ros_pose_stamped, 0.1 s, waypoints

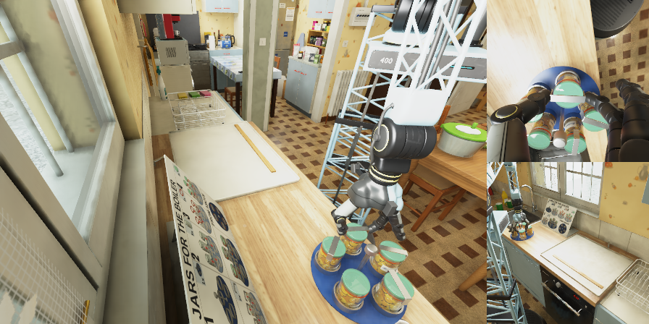R 627 -28 106, 0 0 -100, -49 87 0, 58, tips 0 -42 175, 30 95 176, 0 39 178, -30 105 172. Camera 1113 -154 589, -75 -34 -57, -43 90 2
pose: {position: {x: 0.6274, y: -0.0283, z: 0.1061}, orientation: {x: -0.251, y: 0.968, z: 0.001, w: 0.001}}
gripper: {position: 0.0577}
thumb: {thumb_x: 0.0000, thumb_y: -0.0416, thumb_z: 0.1754}
index: {index_x: 0.0303, index_y: 0.0945, index_z: 0.1761}
middle: {middle_x: 0.0000, middle_y: 0.0394, middle_z: 0.1776}
ring: {ring_x: -0.0303, ring_y: 0.1053, ring_z: 0.1721}

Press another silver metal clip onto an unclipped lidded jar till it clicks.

pose: {position: {x: 0.6265, y: -0.0284, z: 0.0924}, orientation: {x: -0.246, y: 0.969, z: 0.002, w: -0.001}}
gripper: {position: 0.0432}
thumb: {thumb_x: 0.0000, thumb_y: -0.0280, thumb_z: 0.1727}
index: {index_x: 0.0303, index_y: 0.0951, index_z: 0.1759}
middle: {middle_x: 0.0000, middle_y: 0.0185, middle_z: 0.1728}
ring: {ring_x: -0.0303, ring_y: 0.1098, ring_z: 0.1696}
